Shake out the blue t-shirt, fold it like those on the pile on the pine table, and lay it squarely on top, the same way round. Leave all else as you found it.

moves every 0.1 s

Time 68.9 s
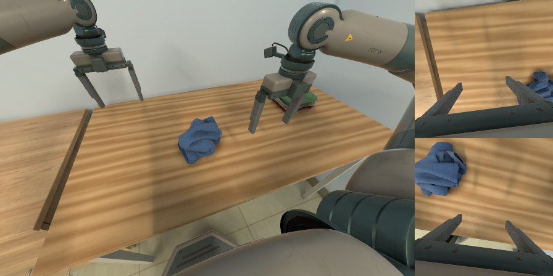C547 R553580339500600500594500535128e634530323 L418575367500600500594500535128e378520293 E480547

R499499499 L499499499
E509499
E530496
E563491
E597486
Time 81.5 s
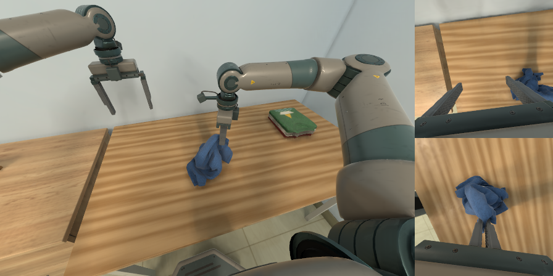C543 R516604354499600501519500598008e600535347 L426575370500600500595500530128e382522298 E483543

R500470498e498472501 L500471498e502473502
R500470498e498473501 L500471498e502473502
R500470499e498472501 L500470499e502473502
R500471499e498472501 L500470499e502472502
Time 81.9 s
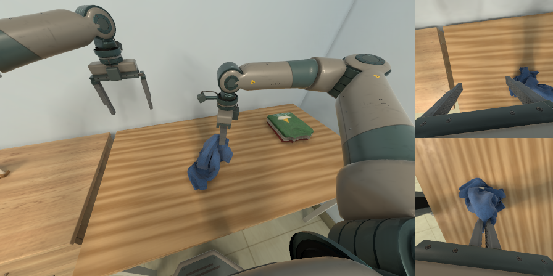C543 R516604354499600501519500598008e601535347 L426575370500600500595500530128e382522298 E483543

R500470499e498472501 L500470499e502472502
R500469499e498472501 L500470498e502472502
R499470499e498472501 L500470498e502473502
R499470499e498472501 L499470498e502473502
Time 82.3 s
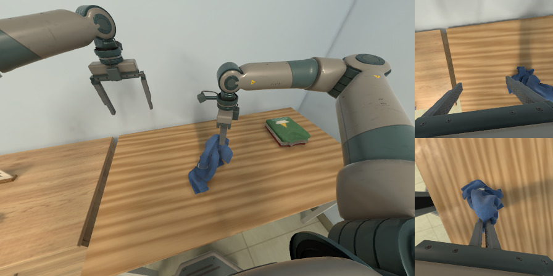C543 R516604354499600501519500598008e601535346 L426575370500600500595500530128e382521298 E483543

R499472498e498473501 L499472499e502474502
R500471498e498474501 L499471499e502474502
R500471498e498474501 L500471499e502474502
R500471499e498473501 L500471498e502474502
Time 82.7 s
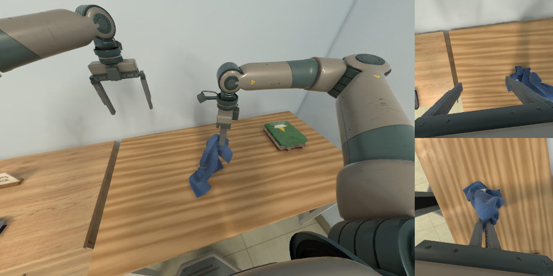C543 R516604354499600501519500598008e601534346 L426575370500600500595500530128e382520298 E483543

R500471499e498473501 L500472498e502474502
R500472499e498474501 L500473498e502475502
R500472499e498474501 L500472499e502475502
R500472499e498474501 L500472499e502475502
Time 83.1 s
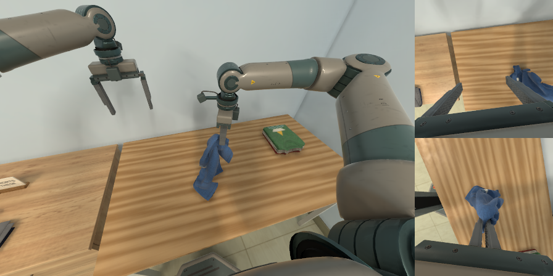C543 R516604354499600501519500598008e601535346 L426575370500600500595500530128e382521298 E483543

R500471499e498473501 L500471499e502474502
R500470498e498473501 L500471498e502473502
R499470498e498473501 L500470498e502473502
R499472498e498474501 L499472498e501474502
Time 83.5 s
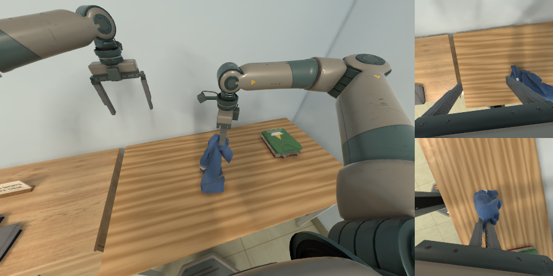C543 R516604354499600501519500598008e601534346 L426575370500600500595500530128e382520298 E483543

R499476498e497475502 L499476498e501476502
R500481499e498479502 L499481498e501480502
R500486499e498485501 L500486498e501486502
R500491499 L500491499
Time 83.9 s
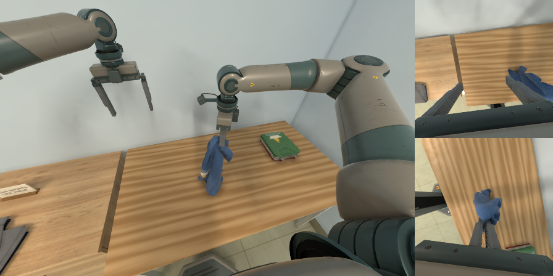C543 R516606354500600501519499598008e601535347 L426576370500600500595500530128e381521298 E483543

hold
hold
hold
hold
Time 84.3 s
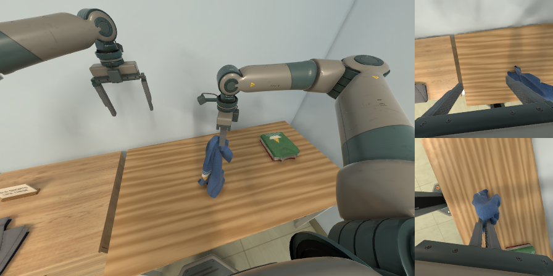C543 R516606354499600501519500598008e601535346 L426576370500600500595500530128e381521298 E483543

hold
hold
hold
hold
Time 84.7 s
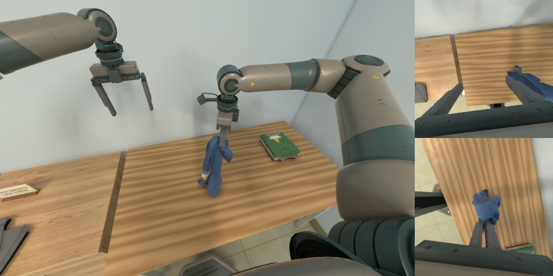C543 R516606354499600501519500598008e601535346 L426576370500600500595500530128e381521298 E483543

hold
hold
hold
hold
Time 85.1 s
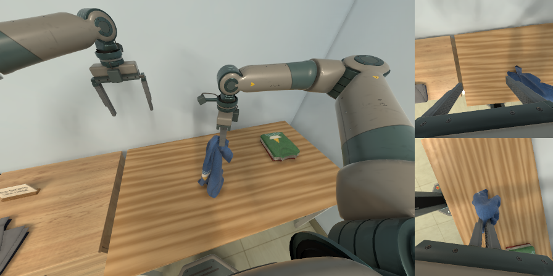C543 R516606354499600501519500598008e601535346 L426576370500600500595500530128e381521298 E483543

hold
hold
hold
hold
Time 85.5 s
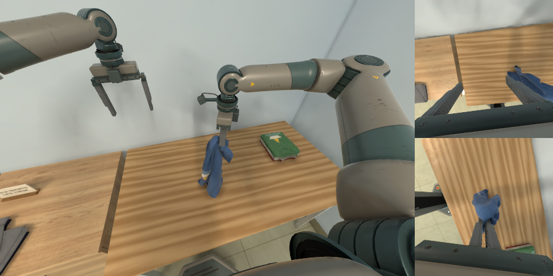C543 R516606354499600501519500598008e601535346 L426576370500600500595500530128e381521298 E483543

hold
hold
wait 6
R499497498
R497489498500502500500
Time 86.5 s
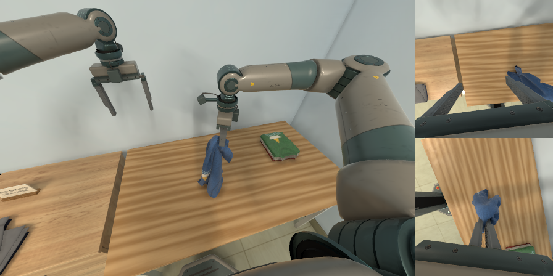C543 R516606354499600501519500598008e601535346 L426576370500600500595500530128e381521298 E483543

R494479497500504500500
R491465497500507500500
R487454496500509500500
R485446496500511500500e483468499
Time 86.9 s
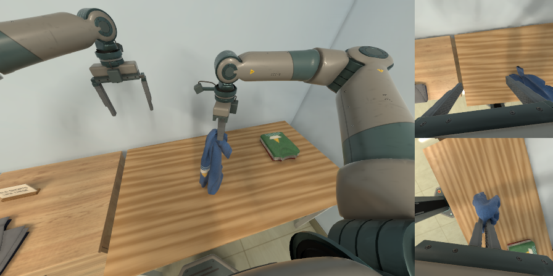C543 R513595353499600500526500596008e598530346 L426576370500600500595500530128e381521298 E483543

R484443495499512499500
R485442495499512499500
R485442495500512500500
R485442496500512500500e481468495
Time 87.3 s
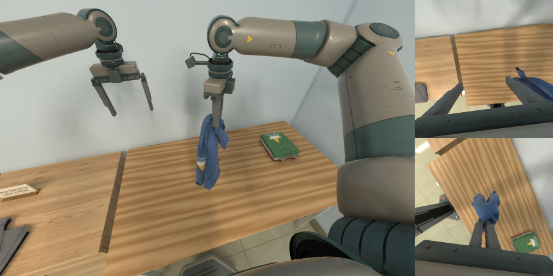C543 R508576353500600500539500592008e593519345 L426576370500600500595500530128e382521298 E483543

R485442496500512500500e480467494
R485442495500512500500e478466493 L500499498
R484443495500512500500e478468492
R484443495500512500500e476469492
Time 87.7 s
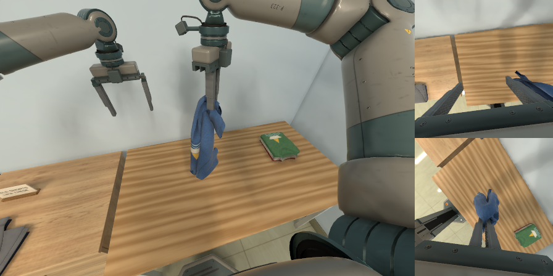C543 R503558352500600500551500586008e587508343 L426576370500600500595500530128e381521298 E483543

R485445496500511500500e476470491
R488452496500509500500e479474492
R491464496500507500500
R495478497500505500500
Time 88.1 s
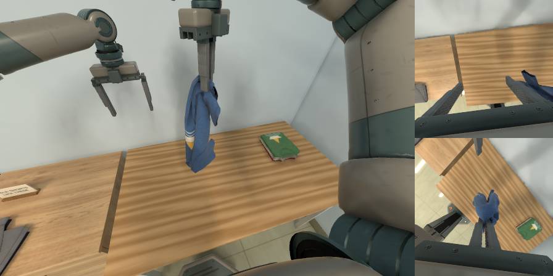C543 R499543351500600499560501580008e581499340 L426576370500600500595500530128e382521298 E483543

hold
hold
hold
hold
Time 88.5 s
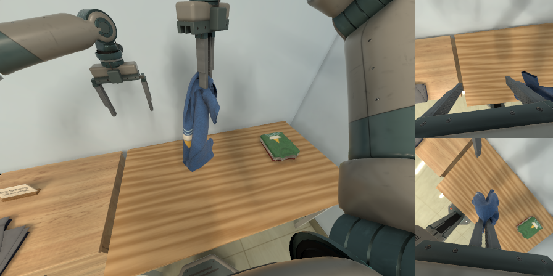C543 R499542351500600499561500579008e580497339 L426576370500600500595500530128e381521298 E483543

hold
hold
hold
hold
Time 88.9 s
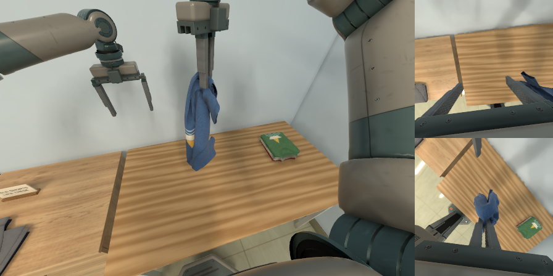C543 R499542351500600499561500579008e580497339 L426576370500600500595500530128e381521298 E483543

hold
hold
hold
hold
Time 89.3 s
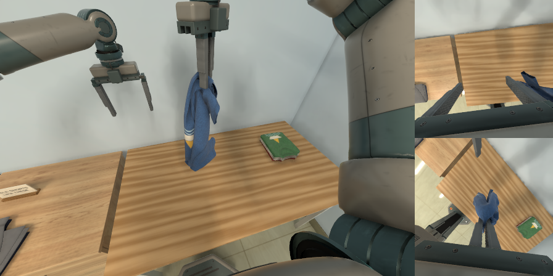C543 R499542351500600499561500579008e580497339 L426576370500600500595500530128e381521298 E483543

hold
hold
hold
hold
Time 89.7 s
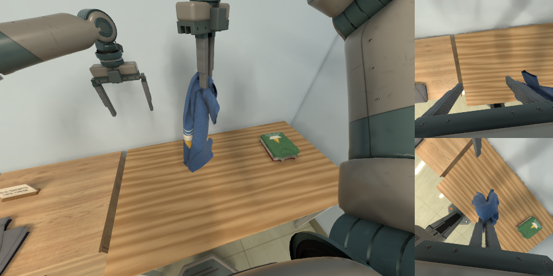C543 R499542351500600499561500579008e580497339 L426576370500600500595500530128e381521298 E483543

hold
hold
hold
hold
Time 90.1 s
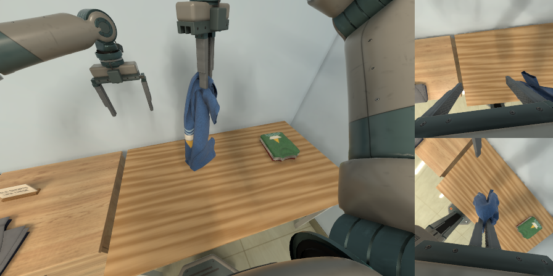C543 R499542351500600499561500579008e580497339 L426576370500600500595500530128e381521298 E483543

hold
hold
hold
hold
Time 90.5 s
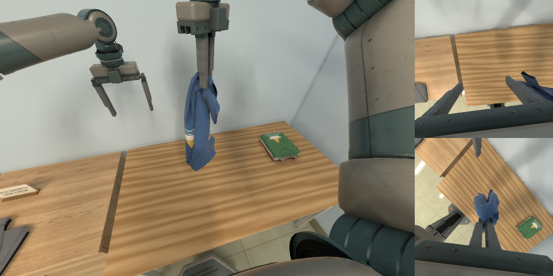C543 R499542351500600499561500579008e580497339 L426576370500600500595500530128e381521298 E483543

hold
hold
hold
hold
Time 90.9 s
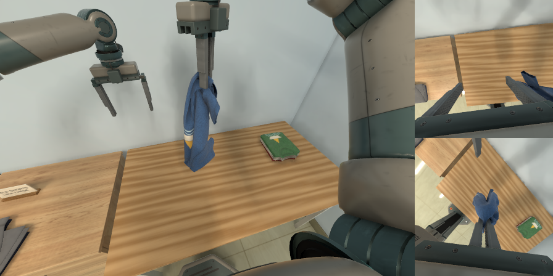C543 R499542351500600499561500579008e580497339 L426576370500600500595500530128e381521298 E483543

hold
hold
hold
hold
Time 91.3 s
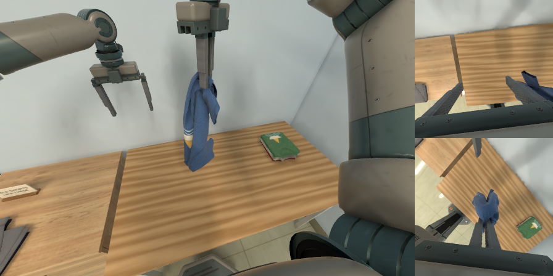C543 R499542351500600499561500579008e580497339 L426576370500600500595500530128e381521298 E483543

hold
hold
hold
hold
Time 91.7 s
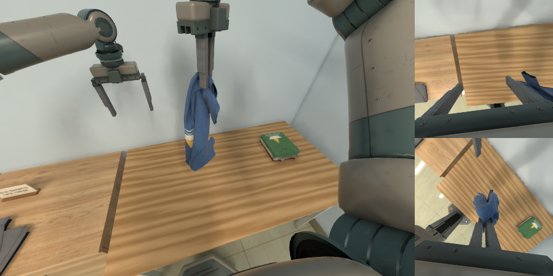C543 R499542351500600499561500579008e580497339 L426576370500600500595500530128e381521298 E483543

hold
hold
hold
hold
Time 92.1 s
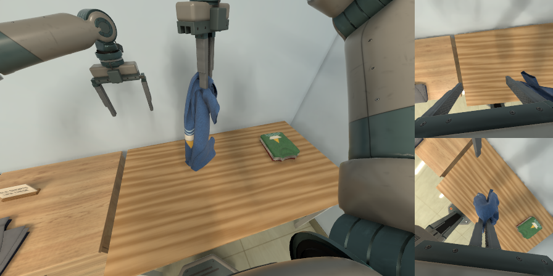C543 R499542351500600499561500579008e580497339 L426576370500600500595500530128e381521298 E483543

hold
hold
hold
hold
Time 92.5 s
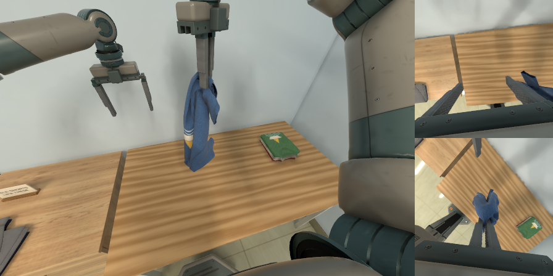C543 R499542351500600499561500579008e580497339 L426576370500600500595500530128e381521298 E483543

hold
hold
hold
hold
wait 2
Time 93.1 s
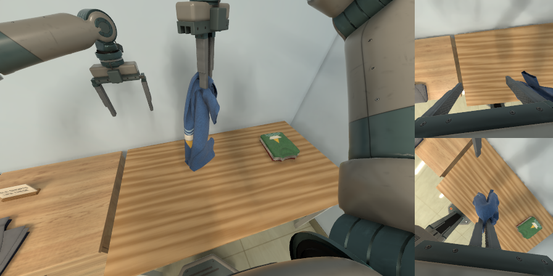C543 R499542351500600499561500579008e580497339 L426576370500600500595500530128e381521298 E483543

hold
hold
hold
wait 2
R500498499500504500500 L500501497500499498500
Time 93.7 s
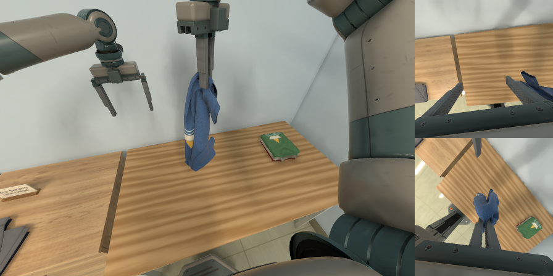C543 R499542351500600499561500579008e580497339 L426576370500600500595500530128e381521298 E483543

R500496499500509500500 L499503495500498495496
R500495499500515500500 L498507491500496491500
R499494499501520500500 L497509489500494487497
R499493499501523500500 L498511487499494485500
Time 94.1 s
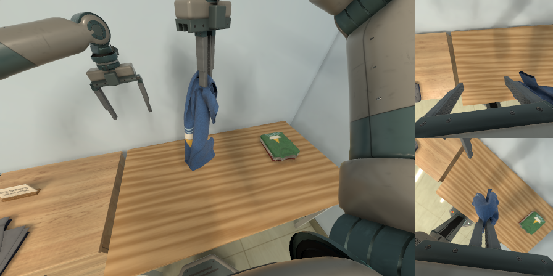C543 R499541351500600499569500572008e579496338 L425578368506600500594494532121e377524295 E483543

R499492499501524500500e498490494 L498510487499493484497
R500492499500524500500e498490493 L499511487499493485500
R501493500500525500500e498490493 L500510488500493485497
R501493500500525500500e498491494 L501511488499494485500
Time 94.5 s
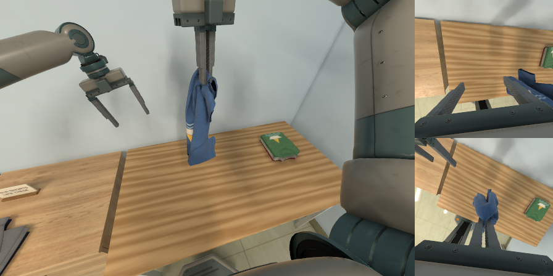C543 R499539351500600500588500548008e580492336 L425582365525597500588477541115e368531290 E483543

R501493500500525500500e498491494 L502510487499494484500
R501493500500524500500 L502510487499494484500
R501493500501524500500 L503510487499493484495
R500493500501524500500 L503509487499493484500
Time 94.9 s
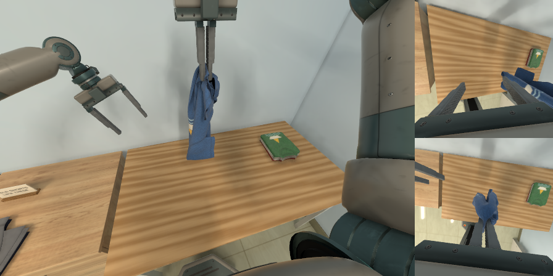C543 R499537352500600500597500522008e579489334 L426586361542591502580462547110e360539284 E483543

R501493499501525500500 L504510487499493485497
R501493499500525500500 L504509487500493485500
R501493500500525500500e497491493 L505509488500493485497
R501494500500525500500e497491493 L505509488499493484500
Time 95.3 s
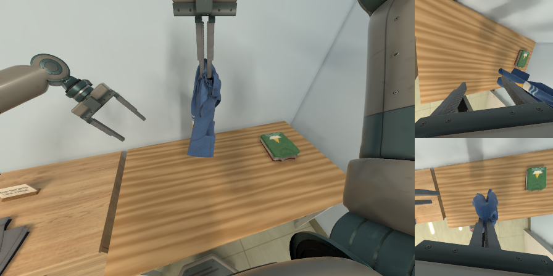C543 R499535352500600500600500498007e579486332 L426589358554584505570452553104e354547276 E483543

R501493500501524501500e497490493 L505508488499494484500
R501493500501524501500e497492494 L506509487499494484500
R501493500501524500500e497492494 L507508487500494485495
R502493500500525500500e495492494 L507509487499493485500
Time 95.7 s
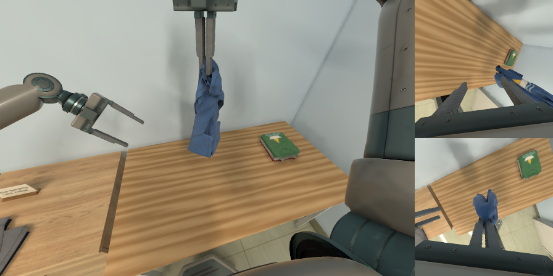C543 R499533353500600500594500467007e579483329 L428592353569571509555440558099e349555269 E483543

R502494500500525500500e495492494 L507508488499493485500
R502494500500525500500e496492493 L508508488499493484500
R501493500501524500500e496492493 L509508487500494484496
R501493501501524500500e495492494 L510508486500494484500
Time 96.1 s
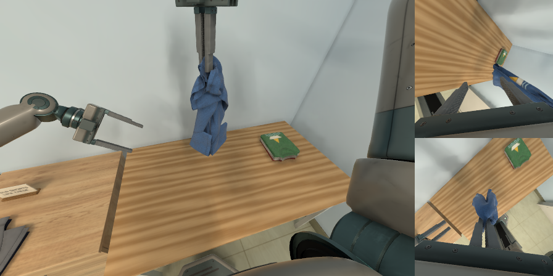C543 R499531353501600500582500442007e578480326 L430595350580559514539432562095e345563261 E483543

R501493500501524501500e496492493 L510508486499493485500
R502494500500525501500e496492493 L511509486499493485500
R502494500500525500500 L512509486499493485496
R502493500500525500500 L513509486500493484500
